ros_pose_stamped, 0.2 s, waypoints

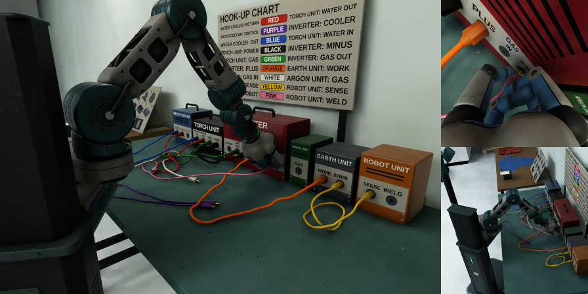R 262 -582 59, 41 -53 -74, -80 -60 -1, 11, tips 0 -14 159, -13 0 130, 0 17 157, 23 0 97. Base. Camera -619 -305 391, 95 -11 -28, -13 -99 -2
pose: {position: {x: 0.2617, y: -0.5819, z: 0.0595}, orientation: {x: 0.835, y: -0.418, z: 0.322, w: 0.157}}
gripper: {position: 0.0115}
thumb: {thumb_x: 0.0000, thumb_y: -0.0136, thumb_z: 0.1588}
index: {index_x: -0.0128, index_y: 0.0000, index_z: 0.1296}
middle: {middle_x: 0.0000, middle_y: 0.0169, middle_z: 0.1567}
ring: {ring_x: 0.0233, ring_y: 0.0000, ring_z: 0.0969}
base: {forward: 0.0000, left: 0.0000, turn_left: 0.000}

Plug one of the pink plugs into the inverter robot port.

pose: {position: {x: 0.2616, y: -0.5819, z: 0.0596}, orientation: {x: 0.835, y: -0.418, z: 0.322, w: 0.157}}
gripper: {position: 0.0000}
thumb: {thumb_x: 0.0000, thumb_y: -0.0037, thumb_z: 0.1539}
index: {index_x: -0.0137, index_y: 0.0000, index_z: 0.1288}
middle: {middle_x: 0.0000, middle_y: 0.0058, middle_z: 0.1514}
ring: {ring_x: 0.0240, ring_y: 0.0000, ring_z: 0.0987}
